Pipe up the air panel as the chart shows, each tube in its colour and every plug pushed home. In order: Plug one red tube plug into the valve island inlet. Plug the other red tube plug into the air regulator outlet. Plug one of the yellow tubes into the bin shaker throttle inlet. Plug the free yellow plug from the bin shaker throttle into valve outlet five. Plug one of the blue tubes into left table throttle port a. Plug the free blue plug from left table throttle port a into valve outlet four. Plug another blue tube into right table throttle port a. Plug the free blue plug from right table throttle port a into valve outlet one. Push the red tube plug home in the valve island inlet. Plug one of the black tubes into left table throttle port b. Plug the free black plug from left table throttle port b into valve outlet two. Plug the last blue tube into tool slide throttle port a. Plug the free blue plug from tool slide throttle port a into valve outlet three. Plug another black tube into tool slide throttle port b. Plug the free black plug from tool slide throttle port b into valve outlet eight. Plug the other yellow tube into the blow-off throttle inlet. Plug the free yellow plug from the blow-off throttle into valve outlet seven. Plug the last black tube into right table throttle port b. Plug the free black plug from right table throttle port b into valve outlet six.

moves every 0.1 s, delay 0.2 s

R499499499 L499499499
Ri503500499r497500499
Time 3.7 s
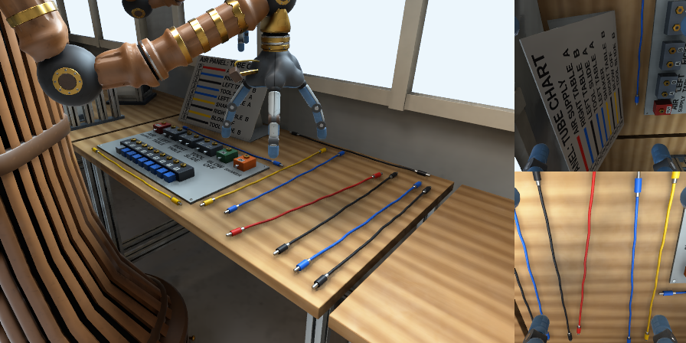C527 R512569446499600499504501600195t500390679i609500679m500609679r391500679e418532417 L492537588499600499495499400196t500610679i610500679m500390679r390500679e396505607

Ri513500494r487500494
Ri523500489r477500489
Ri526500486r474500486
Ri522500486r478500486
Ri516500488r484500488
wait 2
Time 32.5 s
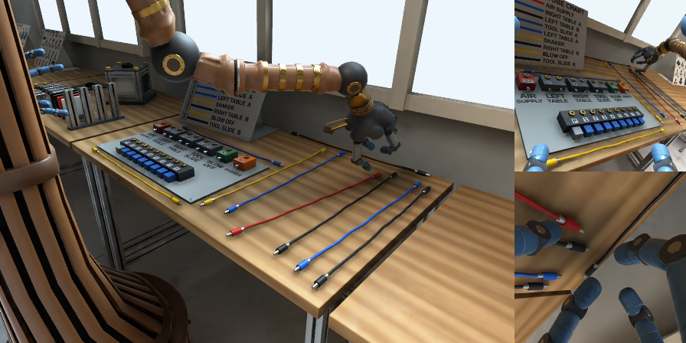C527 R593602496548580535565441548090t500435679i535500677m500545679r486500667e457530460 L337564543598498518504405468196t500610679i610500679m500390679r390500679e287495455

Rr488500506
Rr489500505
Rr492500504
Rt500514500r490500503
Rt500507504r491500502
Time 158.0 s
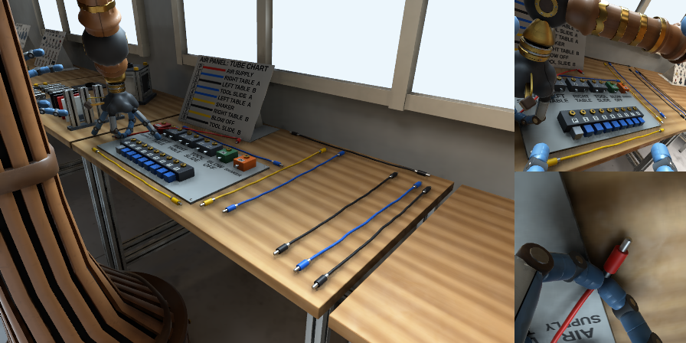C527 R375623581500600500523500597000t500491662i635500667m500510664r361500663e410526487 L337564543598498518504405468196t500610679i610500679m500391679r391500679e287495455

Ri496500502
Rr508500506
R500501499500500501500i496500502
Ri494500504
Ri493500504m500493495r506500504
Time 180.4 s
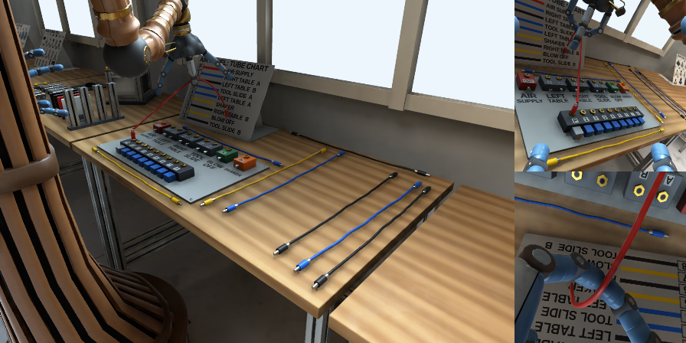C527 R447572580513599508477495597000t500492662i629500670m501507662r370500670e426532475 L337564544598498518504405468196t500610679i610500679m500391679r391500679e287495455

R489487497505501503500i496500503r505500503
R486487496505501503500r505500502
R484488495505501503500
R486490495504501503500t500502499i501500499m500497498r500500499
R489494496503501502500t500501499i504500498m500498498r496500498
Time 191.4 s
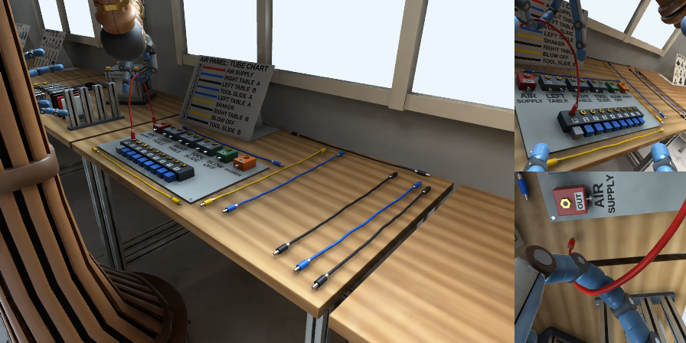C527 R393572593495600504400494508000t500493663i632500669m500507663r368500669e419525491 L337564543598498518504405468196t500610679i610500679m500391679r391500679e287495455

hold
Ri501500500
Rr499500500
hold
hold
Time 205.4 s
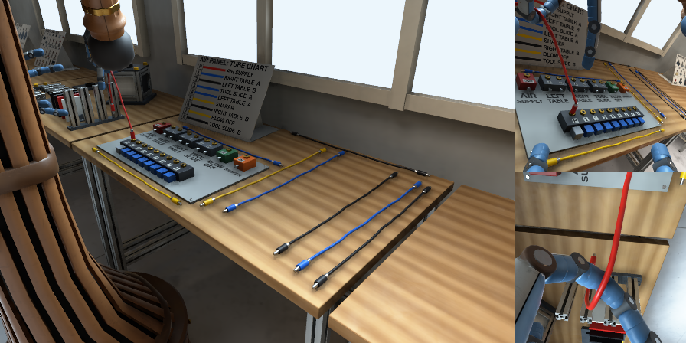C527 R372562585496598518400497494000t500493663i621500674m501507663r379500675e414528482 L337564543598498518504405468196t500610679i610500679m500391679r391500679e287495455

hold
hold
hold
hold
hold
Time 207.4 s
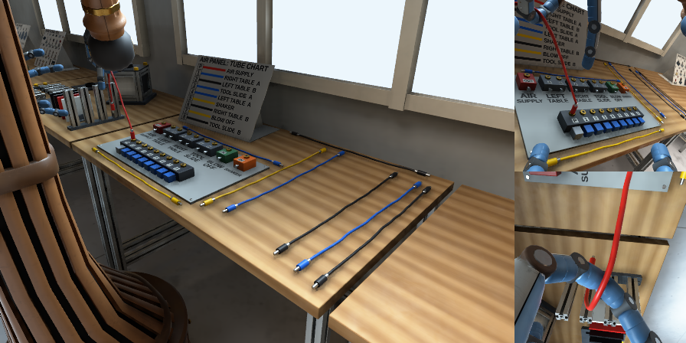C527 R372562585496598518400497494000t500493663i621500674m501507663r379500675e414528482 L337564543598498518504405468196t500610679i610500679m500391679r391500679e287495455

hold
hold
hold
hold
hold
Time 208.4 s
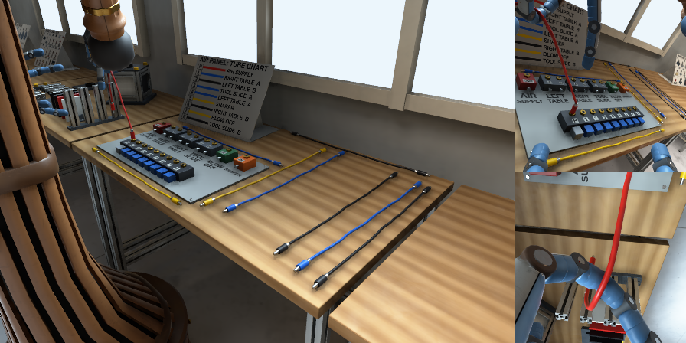C527 R372562585496598518400497494000t500493663i621500674m501507663r379500675e414528482 L337564543598498518504405468196t500610679i610500679m500391679r391500679e287495455

hold
hold
hold
hold
hold
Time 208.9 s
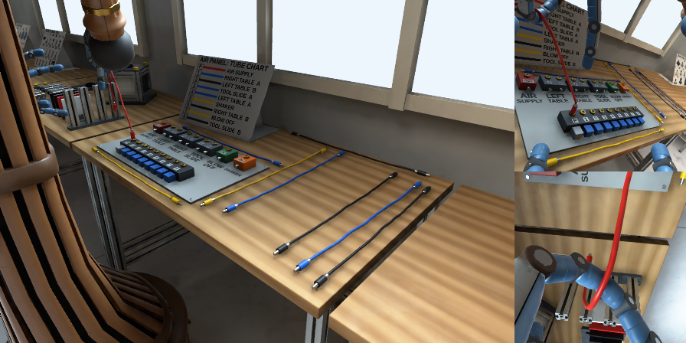C527 R372562585496598518400497494000t500493663i621500674m501507663r379500675e414528482 L337564543598498518504405468196t500610679i610500679m500391679r391500679e287495455

hold
hold
hold
hold
hold
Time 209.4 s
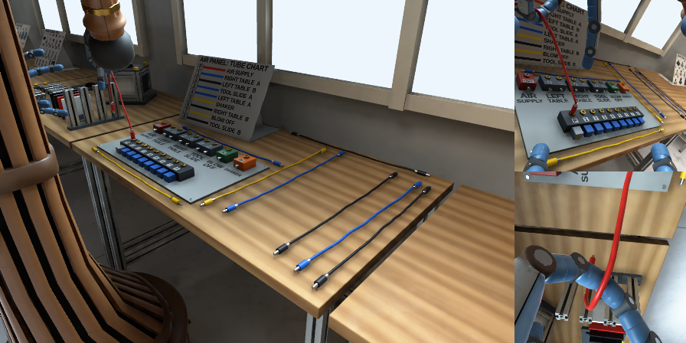C527 R372562585496598518400497494000t500493663i621500674m501507663r379500675e414528482 L337564543598498518504405468196t500610679i610500679m500391679r391500679e287495455

hold
hold
hold
R507498504500502501500
R515497510501505501500
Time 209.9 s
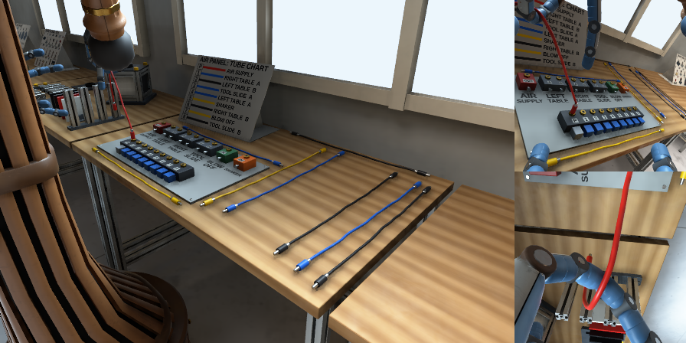C527 R372562585496598518400497494000t500493663i621500674m501507663r379500675e414528482 L337564543598498518504405468196t500610679i610500679m500391679r391500679e287495455

R524497515501508501500
R530496516500509501500
R533495514500510501500
R533495512501511500500
R532496508501511500500
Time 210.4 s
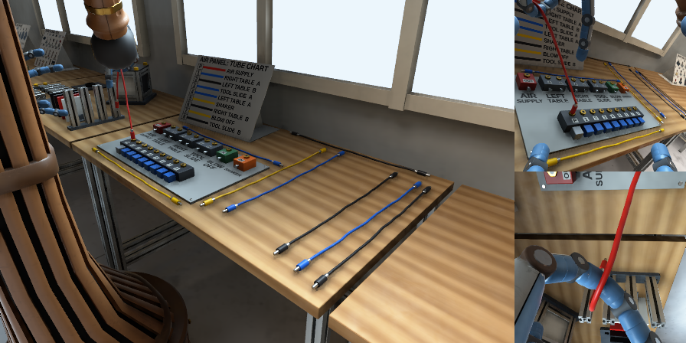C527 R381561590496598519400496504000t500493663i621500674m501507663r379500675e416528484 L337564543598498518504405468196t500610679i610500679m500391679r391500679e287495455

R531497504501511501500
R531496500501513502500
R532495496501515503500
R531495492500516503500
R532495490500516503500
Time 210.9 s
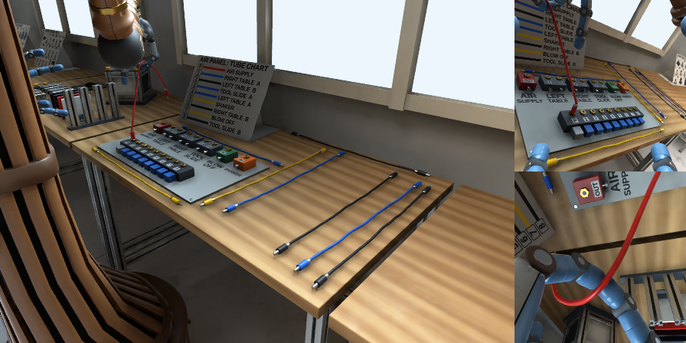C527 R398559594499598521404493526000t500493663i621500674m501507663r379500675e420528484 L337564544598498518504405468196t500610679i610500679m500391679r391500679e287495455

R532495489501517503500
R531495486501517503500
R530496484500516503500
R530497484500516503500
R527498484500517503500
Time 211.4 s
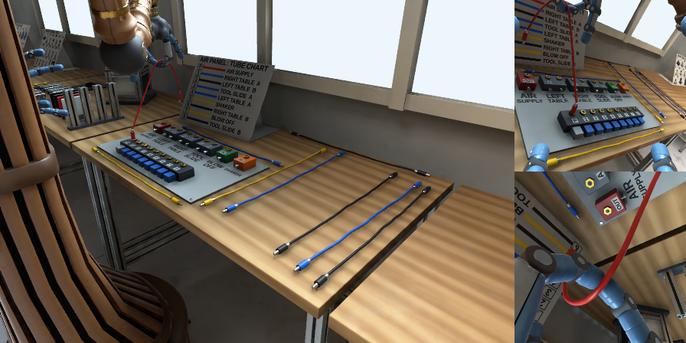C527 R415557588499597523417486554000t500493663i621500674m501507663r379500675e423531477 L337564544598498518504405468196t500610679i610500679m500391679r391500679e287495455

R524499484500517503500
R521501482500516503500
R520502479500516503500
R519503477500517503500
R518503475500517504500
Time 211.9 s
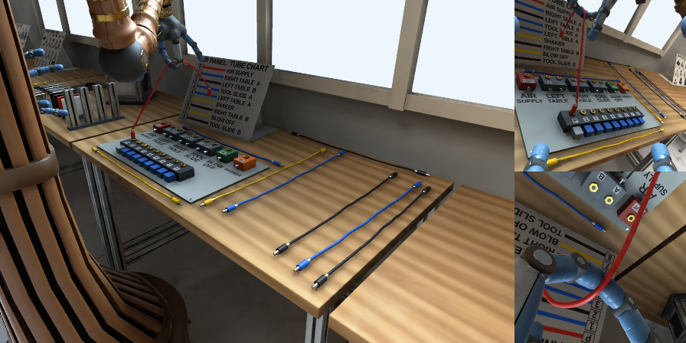C527 R429557579500597524438481577000t500493663i621500674m501507663r379500675e425533469 L337564544598498518504405468196t500610679i610500679m500391679r391500679e287495455

R518504474500516504500
R517506473499516503500
R515507472499516503500
R515507472500516504500
R515507472500516504500
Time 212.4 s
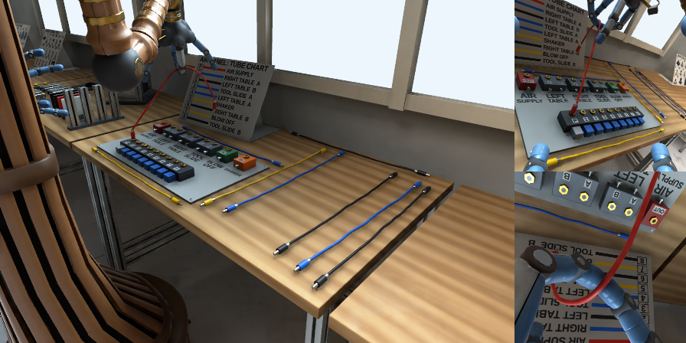C527 R438560566501597524467478592000t500493663i621500674m501507663r379500675e425536456 L337564543598498518504405468196t500610679i610500679m500391679r391500679e287495455

R515507472500516503500
R514508473499515502500
R512508474498513502500
R508504484498507501500
hold
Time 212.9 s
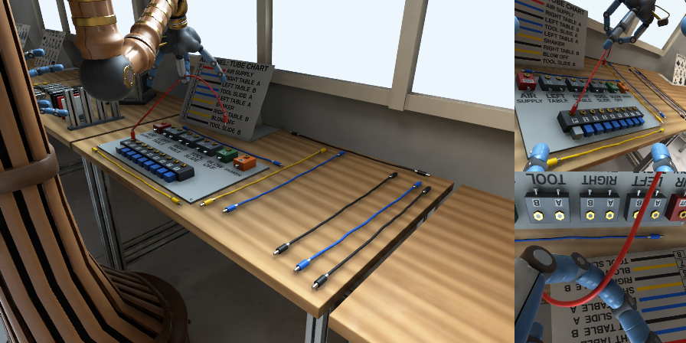C527 R445564551502597523497477597000t500493663i621500674m501507663r379500675e424537441 L337564543598498518504405468196t500610679i610500679m500391679r391500679e287495455

hold
R501500500
hold
hold
hold
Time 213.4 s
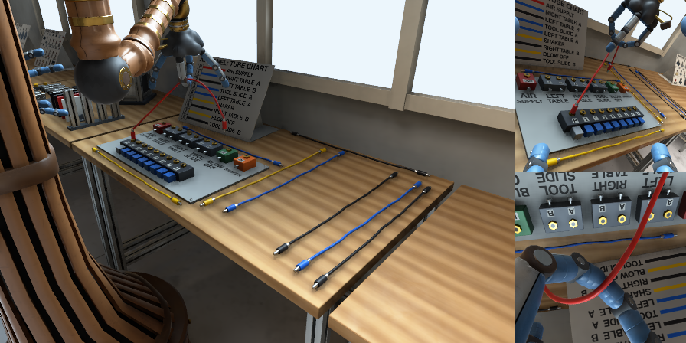C527 R447565547503598522504478598000t500493663i621500674m500506663r379500675e424537439 L337564543598498518504405468196t500610679i610500679m500391679r391500679e287495455

R501500499
hold
hold
hold
hold
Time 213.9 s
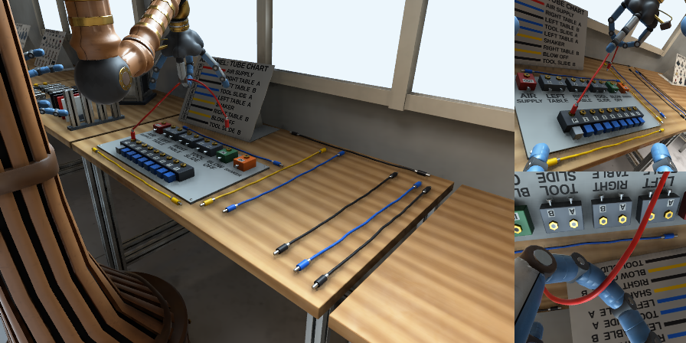C527 R447565547503598522503478598000t500493663i621500674m500506663r379500675e424537439 L337564543598498518504405468196t500610679i610500679m500391679r391500679e287495455

hold
R506504487498505501500
R510509475497510501500
R511511470497511501500
R511511469497511501500e500499476
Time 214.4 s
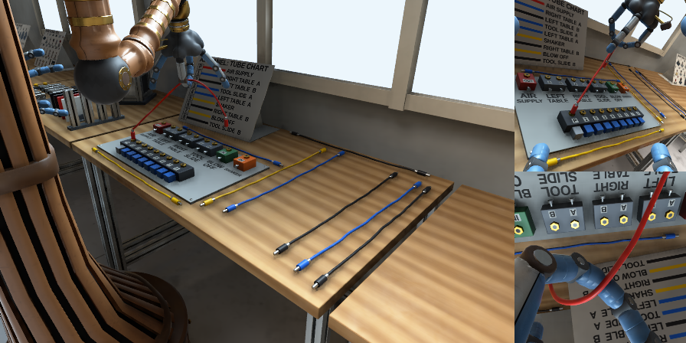C527 R448566545503598520506480598000t500493663i621500674m501506663r379500675e424537437 L337564544598498518504405468196t500610679i610500679m500391679r391500679e287495455

R511512470497511501500
R511512472496511501500
R511513473496512501500
R510513474496511501500
R510513476496509501500
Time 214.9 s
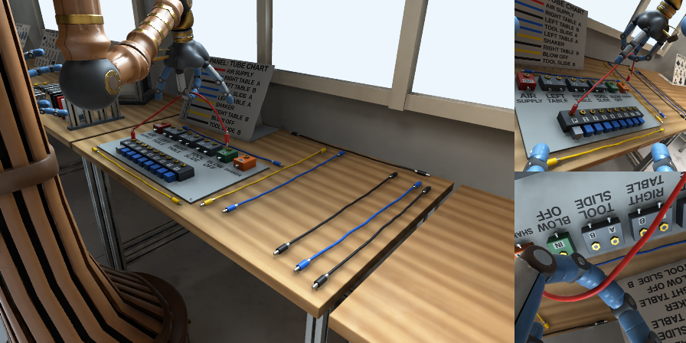C527 R453573529505599514527485595000t500493663i621500674m501506663r379500675e423537425 L337564543598498518504405468196t500610679i610500679m500391679r391500679e287495455

R510513478497508500500
R510513480497506500500
R511513480497504500500
R511514481498503500500
R510515481498503500500
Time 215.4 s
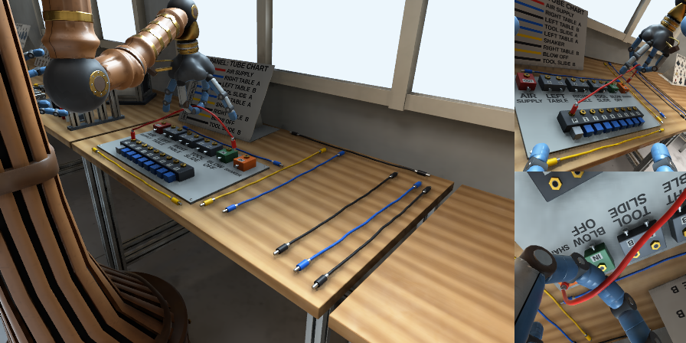C527 R458580516506600507543492590000t500493663i621500674m501506663r379500675e420535417 L337564543598498518504405468196t500610679i610500679m500391679r391500679e287495455

R510515482497504500500
R510514484497504499500
R509514485498503499500
R508514485498503500500
R509514486497503500500
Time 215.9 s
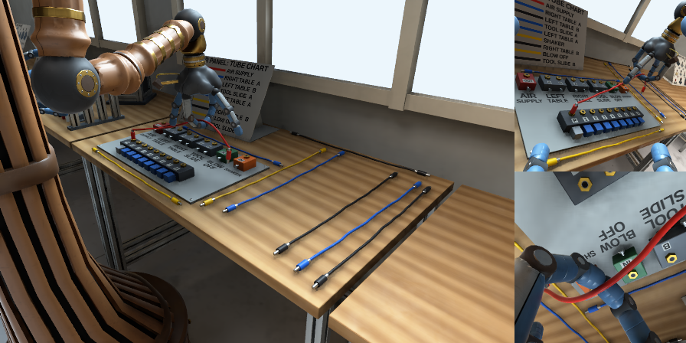C527 R464588506506600501549496587000t500493663i622500674m500506663r379500675e418534411 L337564543598498518504405468196t500610679i610500679m500391679r391500679e287495455

R509513486497504499500
R509512487498504499500
R509511488498503500500
R508511489499503500500
R508511490499502501500
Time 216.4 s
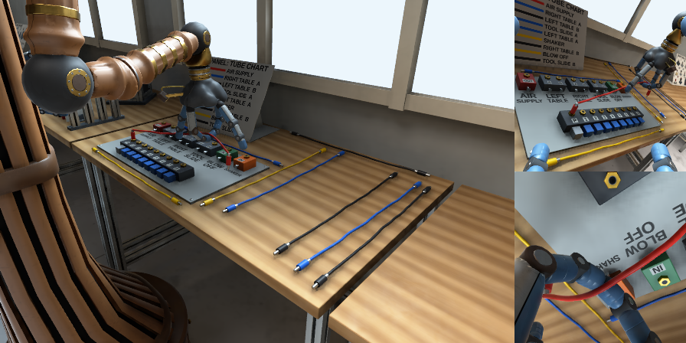C527 R468595498507600497555499584000t500493663i622500674m500506662r379500675e417533408 L337564543598498518504405468196t500610679i610500679m500391679r391500679e287495455

R507511490500502501500
R507510492
R507509492501501501500
R507507493
R505506495501501501500
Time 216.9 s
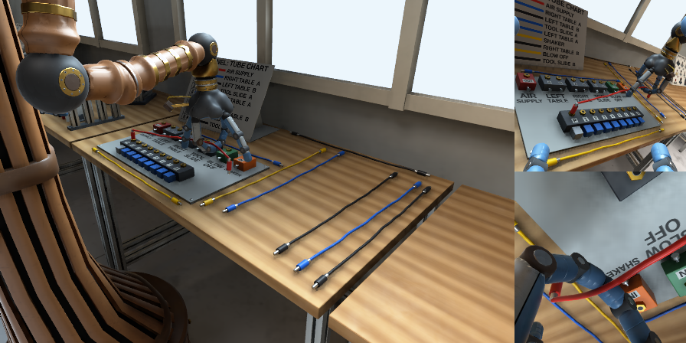C527 R472601492505600495558500582000t500493663i622500674m500506662r379500675e416532406 L337564543598498518504405468196t500610679i610500679m500391679r391500679e287495455

R503504498t500502498i501500499m500497498r498500499
R502502499i504500497r494500497
Ri507500496r492500496
Ri507500496r493500496
Ri506500497r495500497
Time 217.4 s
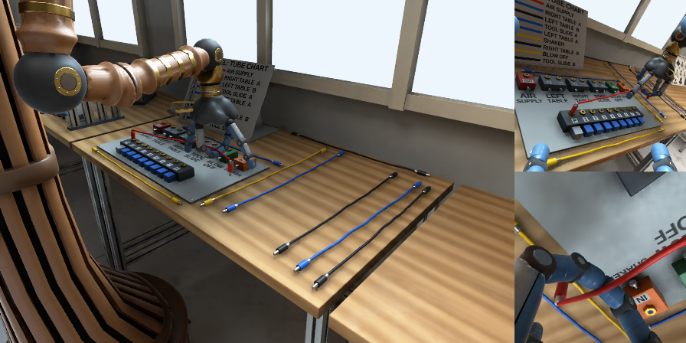C527 R474604490504600497559500581000t500493663i623500673m501507663r378500674e415532405 L337564543598498518504405468196t500610679i610500679m500391679r391500679e287495455

hold
hold
R500500501r498500499
hold
R500500501
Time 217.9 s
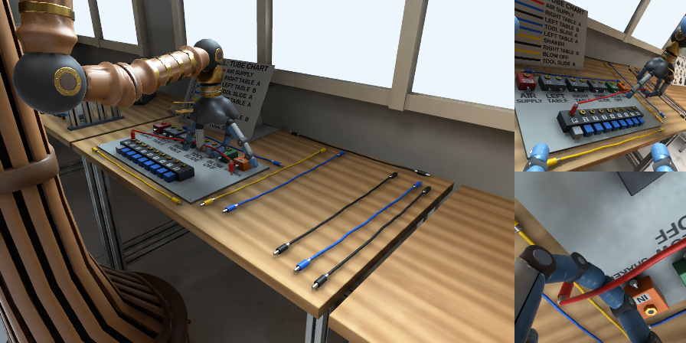C527 R474604490504600497559500581000t500493663i631500669m501507663r370500670e415532405 L337564543598498518504405468196t500610679i610500679m500391679r391500679e287495455

Ri501500499
hold
hold
hold
hold
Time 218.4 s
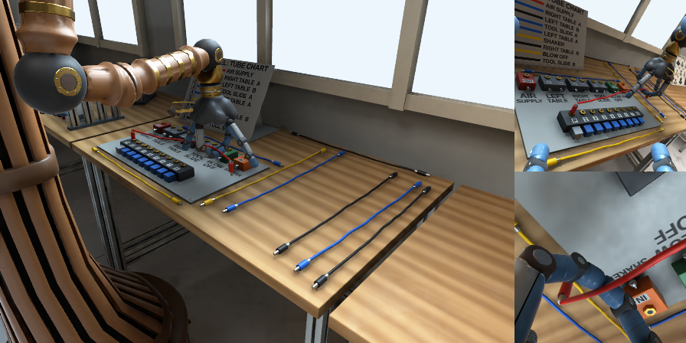C527 R474604490504600497559500581000t500493663i631500669m501507663r368500669e415532406 L337564543598498518504405468196t500610679i610500679m500391679r391500679e287495455

hold
hold
hold
hold
hold
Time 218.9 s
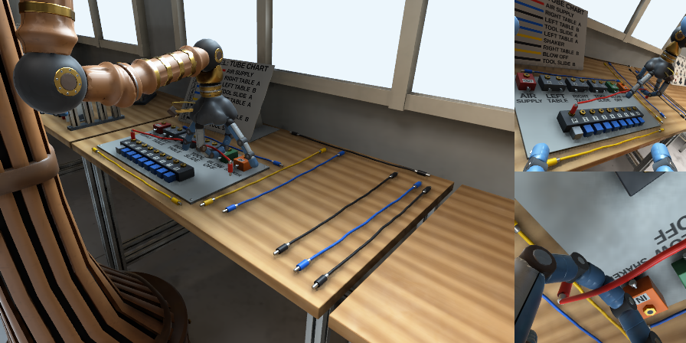C527 R474604490504600497559500581000t500493663i631500668m501507663r368500669e415532406 L337564543598498518504405468196t500610679i610500679m500391679r391500679e287495455

hold
hold
hold
hold
hold
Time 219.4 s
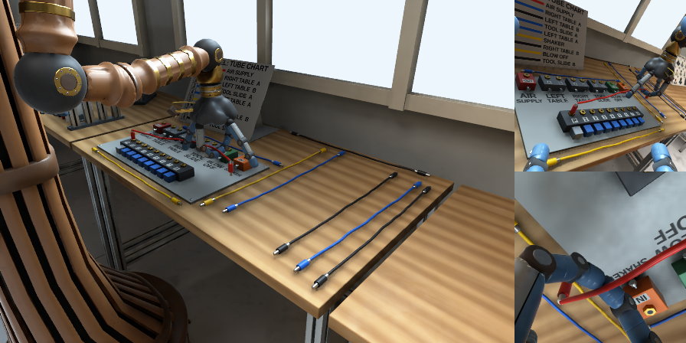C527 R474604490504600497559500581000t500493663i631500668m501507663r368500669e415532406 L337564543598498518504405468196t500610679i610500679m500391679r391500679e287495455

hold
R500500501
R498502502
R495504504500500501500
R493506506
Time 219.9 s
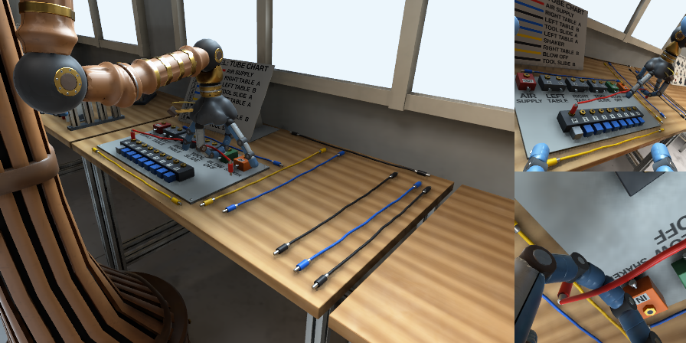C527 R474604490504600497559500581000t500493663i631500668m501507663r368500669e415532406 L337564543598498518504405468196t500610679i610500679m500391679r391500679e287495455

R492507507e503500499
R492508506501500500500
R493508506501500501500
R494508505
R495508504
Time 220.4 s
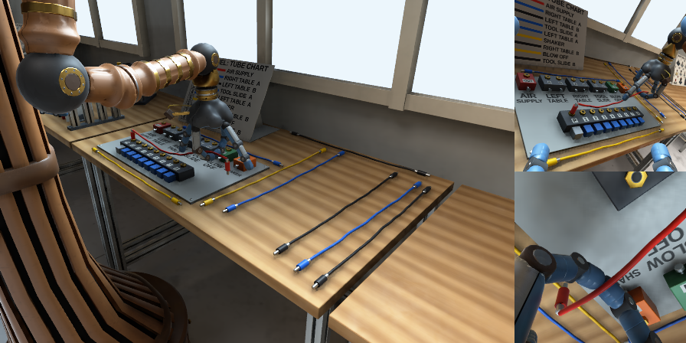C527 R470608493503600497559501581000t500493663i632500668m501507663r368500669e416532406 L337564543598498518504405468196t500610679i610500679m500391679r391500679e287495455

R497508504501500501500
R498508503
R497506502501500501500
R495505503501500501500
R494504504501500501500
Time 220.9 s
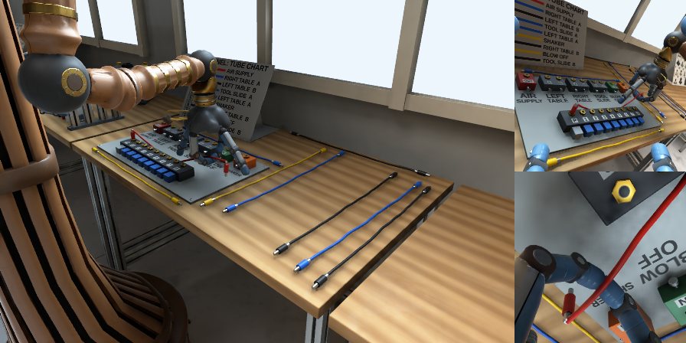C527 R468612495502600498559501581000t500493663i632500668m501507663r368500669e416532407 L337564543598498518504405468196t500610679i610500679m500391679r391500679e287495455

R492504506501500501500
R491504507501500501500
R491504507
R493504506
R493505506
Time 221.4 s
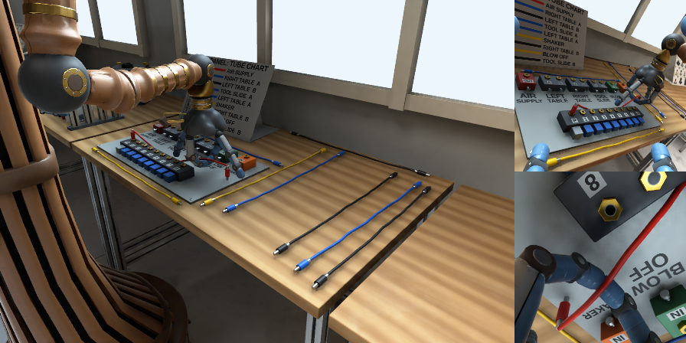C527 R464615498500600500559500581000t500493663i632500668m501507663r368500669e416533407 L337564543598498518504405468196t500610679i610500679m500391679r391500679e287495455

R493505506
R494506505
R494506505
R493508507
R494509506
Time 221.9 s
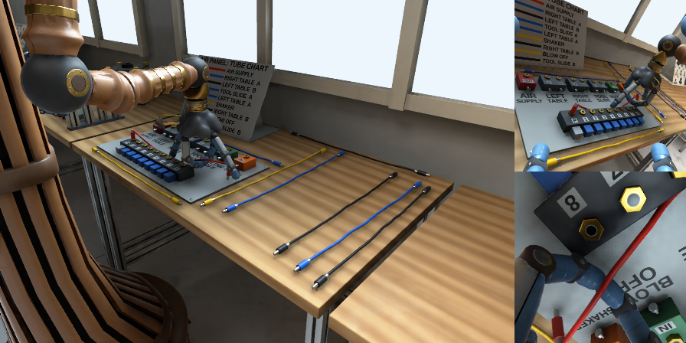C527 R460617501500600500559500581000t500493662i632500668m501507663r368500669e416533409 L337564543598498518504405468196t500610679i610500679m500391679r391500679e287495455

R496510504501500500500i499500501r501500501
R497510503t500502499i497500502m499495497r502500501
Ri495500503r503500502
Ri493500504
Ri494500504r504500502
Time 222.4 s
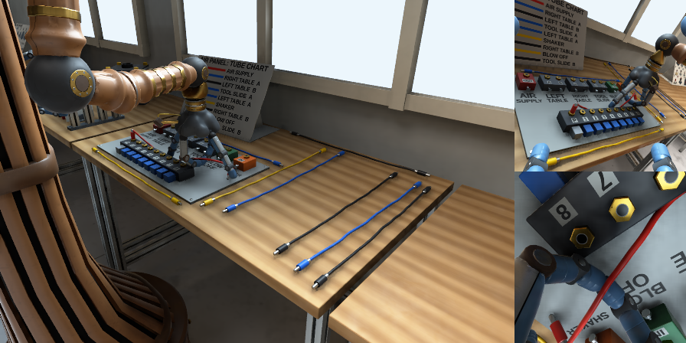C527 R458617503498600498558502581000t500494661i631500669m501507663r369500669e417533411 L337564543598498518504405468196t500610679i610500679m500391679r391500679e287495455

R499509501i495500503r504500502
R499506501i496500502r504500502
R501503501r505500502
R503498500
R505494498r503500502
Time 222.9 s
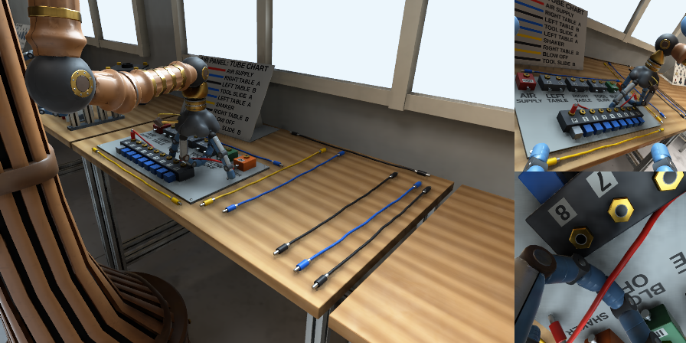C527 R458617503498600498558502581000t500494661i623500674m500507663r374500672e417534411 L337564543598498518504405468196t500610679i610500679m500391679r391500679e287495455

R506491495501501499500t500503498r501500501
R506490493m500495496
R507490490500502500500
R509491486500502500500
R510492484500502500500
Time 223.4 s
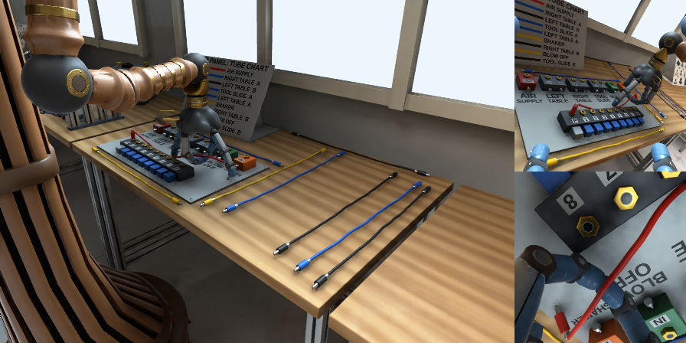C527 R460614501499600500559501581000t500493663i621500674m500507663r378500674e416533409 L337564543598498518504405468196t500610679i610500679m500391679r391500679e287495455

R509493483
R506495483500501500500
R503498483500502500500
R500501485500502500500
R497503485499502500500m499496497e498495486
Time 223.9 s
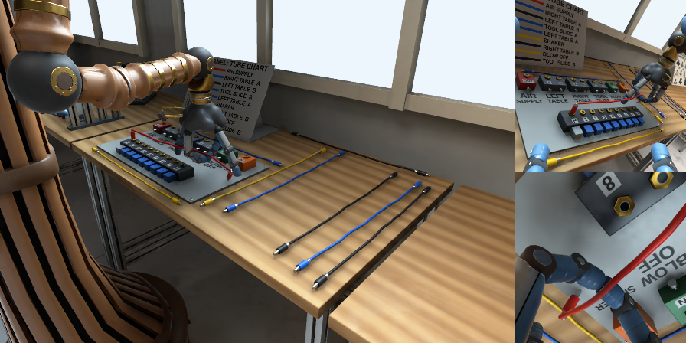C527 R464609492499600500561501579000t500493663i621500674m501507662r379500674e414531403 L337564543598498518504405468196t500610679i610500679m500391679r391500679e287495455

R496505489500502500500t500502499i503500498m499497498r497500498
R497507493500502500500i506500497r494500496
R499509497i507500496r493500496
R501509501i506500497r493500496
R502509502i503500498
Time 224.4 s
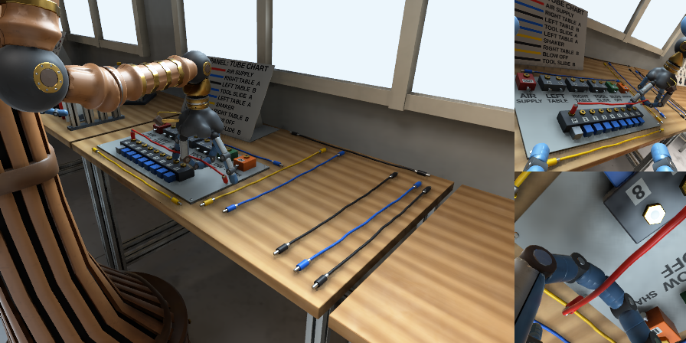C527 R463611486499600500565501576000t500493663i624500673m500507663r376500673e412529397 L337564543598498518504405468196t500610679i610500679m500391679r391500679e287495455

R503509503499499499500
R504508504499498499500m500497498
R505507504500497499500i498500502r499500499
R506508506i497501503m500496497
R507509508498498498500t500503498i494501504r501500501
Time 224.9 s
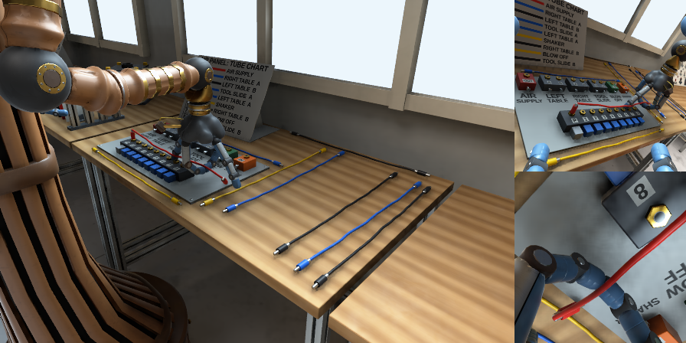C527 R464615487498600501564501577000t500493663i634499667m500507663r370500669e412529399 L337564543598498518504405468196t500610679i610500679m500391679r391500679e287495455

R508509509i493502505m500495497r503500502
R509510510497499497500t500503497m500495496r506500504
R508510509497500496500r506500504
R506508508i492507506r506500503
Ri492508506
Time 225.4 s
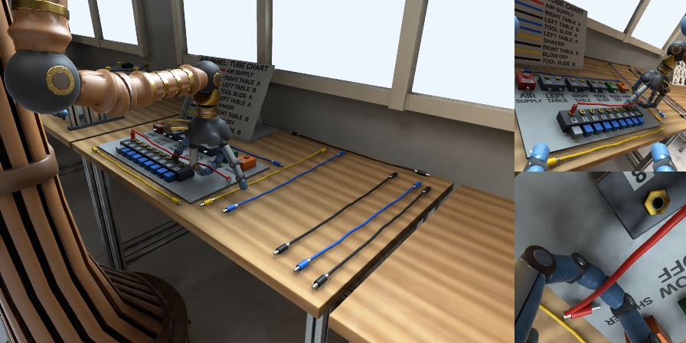C527 R467617490495600503559501581000t500493663i639493663m501507663r372500671e415531403 L337564543598498518504405468196t500610679i610500679m500391679r391500679e287495455

Ri492507506r503500501
Ri492507506
Ri492507506
Ri492507506
hold
